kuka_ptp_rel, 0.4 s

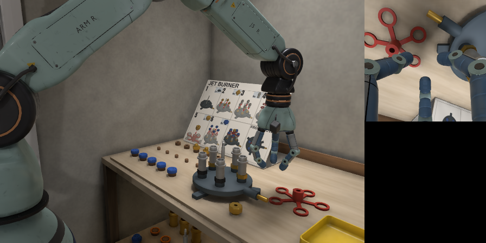R joints 17 36 83 3 53 -108, 530 -171 112, 0 0 -100, 1 100 0, 38, tips 0 -27 146, 23 13 146, -24 14 147. Torso joints 255. Camera -91 -538 379, 63 74 -23, 76 -65 0

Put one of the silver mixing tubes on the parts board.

PTP_REL {A1 -5.07, A2 -11.08, A3 11.50, A4 -0.74, A5 -0.77, A6 -2.79}
GRIP(39.6)
SET_thumb({thumb_x 0.0, thumb_y -1.1, thumb_z 0.0})
